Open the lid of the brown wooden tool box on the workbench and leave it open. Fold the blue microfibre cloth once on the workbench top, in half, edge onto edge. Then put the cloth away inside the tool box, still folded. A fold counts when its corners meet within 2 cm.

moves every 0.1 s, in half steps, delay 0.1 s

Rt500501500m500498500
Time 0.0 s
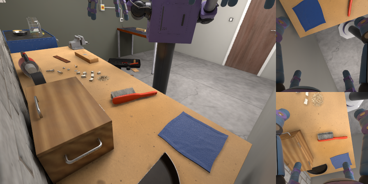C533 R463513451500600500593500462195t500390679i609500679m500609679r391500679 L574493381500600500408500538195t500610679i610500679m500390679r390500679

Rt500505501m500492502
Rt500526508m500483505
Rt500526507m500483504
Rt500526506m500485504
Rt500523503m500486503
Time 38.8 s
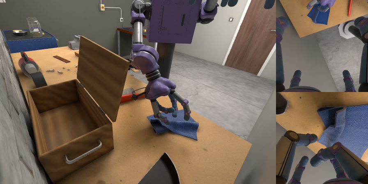C533 R544599358545581464562501579039t500470679i477500638m500529679r428500679 L574493381500600500408500538195t500610679i610500679m500390679r390500679

R563500488503464504500
R563498488503464504500
R563498488501466503500
R563498488501466503500
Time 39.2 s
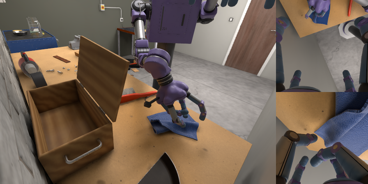C533 R557599356551583478539501592039t500470679i477500638m500529679r428500679 L574493381500600500408500538195t500610679i610500679m500390679r390500679

R562500487501466503500
R557498487501470503500
R549498490501474503500
R539498492501480503500
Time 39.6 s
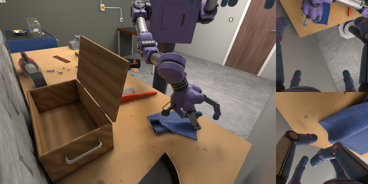C533 R570599354553584491516500599039t500470679i477500638m500529679r428500679 L574493381500600500408500538195t500610679i610500679m500390679r390500679

R527498495499486502500
R512498497
R503500499500498500500
hold
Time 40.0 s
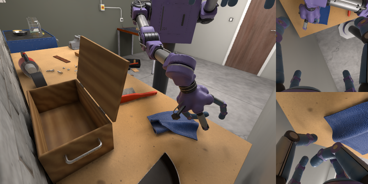C533 R575599353553585496507500600039t500470679i477500638m500529679r428500679 L574493381500600500408500539195t500610679i610500679m500390679r390500679

hold
hold
R492512498500504500500
R484528497500510500500
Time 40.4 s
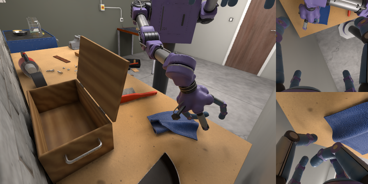C533 R575599353553585496507500600039t500470679i477500638m500529679r428500679 L574493381500600500408500538195t500610679i610500679m500390679r390500679

R476542495500514500500
R472546493498514499500
R478544494500512500500
R487536496500508500500
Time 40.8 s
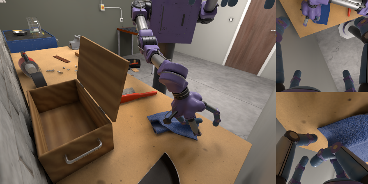C533 R570608352552585492516500599039t500470679i477500638m500529679r428500679 L574493381500600500408499538195t500610679i610500679m500390679r390500679

R495526497
R497524501
R497514501
R500506500
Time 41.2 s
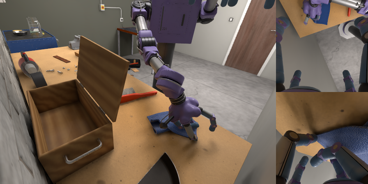C533 R569613352552585490518500598039t500471679i477500638m500529679r428500679 L574493381500600500408500538195t500610679i610500679m500390679r390500679

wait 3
Rt500510501m501493500
hold
Rt500511500m501493500
R499504502t500512498m501493500
